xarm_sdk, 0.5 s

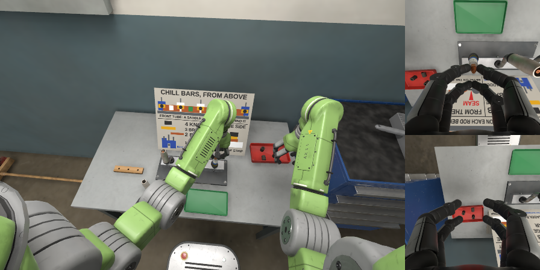R 464 -281 1041, 0 0 -100, -1 100 0, 39, tips 18 -27 146, 18 28 146, -18 28 147, -18 -27 146. L 494 -19 983, 0 0 -100, 2 100 0, 9, tips 18 14 146, 18 -11 146, -18 -6 146, -18 5 146. Base. Head 5 55. Camera 106 5 1665, 57 5 -82, 9 -100 0
right.set_servo_cartesian([464.0, -281.3, 1040.6, 179.9, -0.2, -179.7])
right.set_gripper_position(263)
right.move_thumb(18.1, -27.2, 146.2)
right.move_index(18.4, 27.9, 146.4)
right.move_middle(-18.4, 27.9, 146.6)
right.move_ring(-18.4, -27.5, 146.4)
left.set_servo_cartesian([493.8, -19.5, 983.4, -179.7, 0.1, 178.6])
left.set_gripper_position(57)
left.move_thumb(18.1, 13.9, 145.5)
left.move_index(18.4, -10.6, 145.9)
left.move_middle(-18.4, -5.8, 145.6)
left.move_ring(-18.4, 4.8, 145.9)
base.move(0.0, 0.0, 0.0)
head.move(4.9, 54.9)

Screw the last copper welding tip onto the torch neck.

right.set_servo_cartesian([463.6, -281.5, 1040.7, 179.9, -0.1, -179.7])
right.set_gripper_position(265)
right.move_thumb(18.1, -26.4, 146.1)
right.move_index(18.4, 27.6, 146.4)
right.move_middle(-18.4, 28.1, 146.6)
right.move_ring(-18.4, -27.7, 146.4)
left.set_servo_cartesian([491.1, -26.4, 983.6, -179.9, -0.1, 156.3])
left.set_gripper_position(0)
left.move_thumb(18.2, 3.4, 141.2)
left.move_index(18.4, 6.5, 138.0)
left.move_middle(-18.4, 10.3, 137.0)
left.move_ring(-18.4, -12.0, 137.1)
base.move(0.1, 0.0, 0.0)
head.move(5.0, 54.9)
